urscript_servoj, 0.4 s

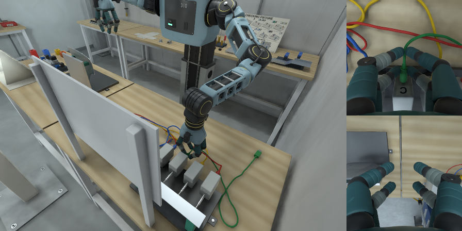R joints 113 56 -90 116 111 -102 -32, 398 -198 1149, 0 0 -100, -8 100 0, 29, tips 19 -23 131, 19 22 131, -19 23 131, -19 -23 131. L joints 49 53 -52 71 -112 85 106, 521 410 861, -1 -1 -100, -9 100 -1, 0, tips 19 9 130, 19 -7 129, -19 -12 131, -19 11 131. Torso joints 739. Base. Camera 872 619 1360, -59 -50 -64, -66 75 2
servoj([1.9806, 0.9808, -1.5637, 2.0260, 1.9296, -1.7750, -0.5649]) # right
rq_move(189) # right
set_thumb([0.019, -0.023, 0.131]) # right
set_index([0.019, 0.022, 0.131]) # right
set_middle([-0.019, 0.023, 0.131]) # right
set_ring([-0.019, -0.023, 0.131]) # right
servoj([0.8538, 0.9277, -0.9112, 1.2363, -1.9618, 1.4922, 1.8430]) # left
rq_move(255) # left
set_thumb([0.019, 0.009, 0.130]) # left
set_index([0.019, -0.007, 0.129]) # left
set_middle([-0.019, -0.012, 0.131]) # left
set_ring([-0.019, 0.011, 0.131]) # left
set_torso([0.739])
set_base([0.000, 0.000, 0.0000])

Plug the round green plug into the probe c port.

servoj([1.9803, 0.9806, -1.5639, 2.0250, 1.9294, -1.7748, -0.5655]) # right
rq_move(188) # right
set_index([0.019, 0.023, 0.131]) # right
set_middle([-0.019, 0.022, 0.131]) # right
servoj([0.8569, 0.9225, -0.9125, 1.2293, -1.9633, 1.4935, 1.8407]) # left
rq_move(207) # left
set_thumb([0.019, 0.021, 0.132]) # left
set_index([0.019, -0.021, 0.131]) # left
set_middle([-0.019, -0.021, 0.131]) # left
set_ring([-0.019, 0.021, 0.131]) # left
set_base([0.000, 0.000, -0.0002])
